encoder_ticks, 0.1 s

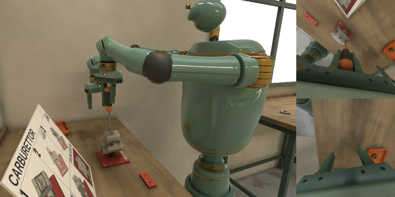R joints 106 41 -111 85 127 -92 129, 536 -260 158, 0 0 -100, 86 51 0, 70. L joints 96 2 -78 72 131 -126 -23, 494 -31 242, 0 0 -100, 68 -74 0, 29. Torso joints 369. Base. Camera 554 780 444, -26 -94 -23, -96 26 3
3258,2514,784,3017,3491,1005,3510,70,3138,2070,1155,2867,3540,611,1786,29,369,0,0,2048

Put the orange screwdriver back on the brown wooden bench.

3258,2512,784,3016,3492,1005,3511,70,3155,2069,1155,2861,3561,602,1789,0,369,0,0,2048
